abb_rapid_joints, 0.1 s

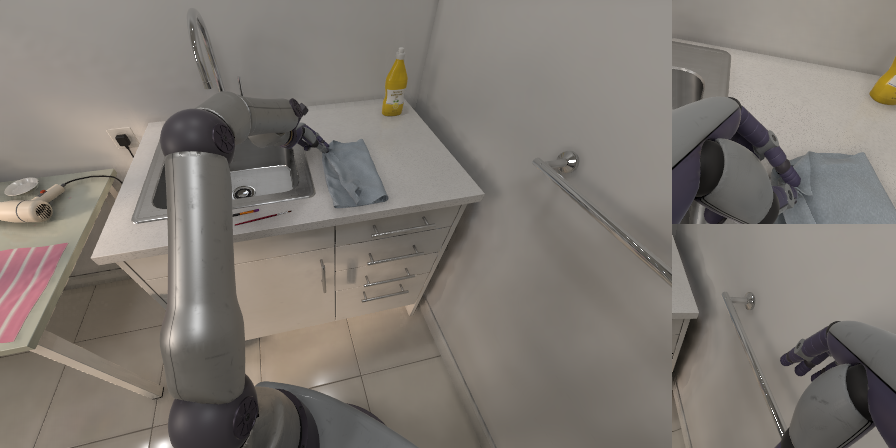R joints -37 -5 97 -44 75 49, 395 -242 1225, 0 0 -100, 98 -20 0, 106, tips 16 -12 136, 28 115 137, 6 116 138, -18 116 134. L joints 16 37 74 15 16 26, 700 409 943, 46 -60 -66, -71 -69 14, 0, tips 13 -45 135, 23 -55 135, 5 -33 80, -11 -28 70. Head 27 49. Camera 40 36 1442, 59 30 -75, 45 -89 0
T_ROB_R: MoveAbsJ [-37.1,-5.1,97.2,-43.5,74.7,49.0], vmax, fine, tool0;
T_ROB_R: g_MoveTo 105.6;
T_ROB_R: Set_thumb [16.4,-12.1,135.7];
T_ROB_R: Set_index [28.4,114.7,137.3];
T_ROB_R: Set_middle [5.5,115.6,137.8];
T_ROB_R: Set_ring [-17.6,115.8,133.9];
T_ROB_L: MoveAbsJ [15.6,37.4,74.0,14.7,15.5,26.5], vmax, fine, tool0;
T_ROB_L: g_MoveTo 0.0;
T_ROB_L: Set_thumb [13.5,-44.5,134.6];
T_ROB_L: Set_index [22.8,-55.2,135.5];
T_ROB_L: Set_middle [5.5,-32.6,79.7];
T_ROB_L: Set_ring [-11.0,-27.7,70.3];
Set_head [26.9,48.6];

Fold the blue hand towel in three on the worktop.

T_ROB_L: MoveAbsJ [16.9,38.0,73.1,21.0,16.1,20.8], vmax, fine, tool0;
T_ROB_L: Set_thumb [21.0,-74.8,119.9];
T_ROB_L: Set_index [20.9,-27.9,118.2];
T_ROB_L: Set_middle [5.5,-31.7,78.5];
T_ROB_L: Set_ring [-11.0,-27.7,70.2];
Set_head [26.7,48.6];
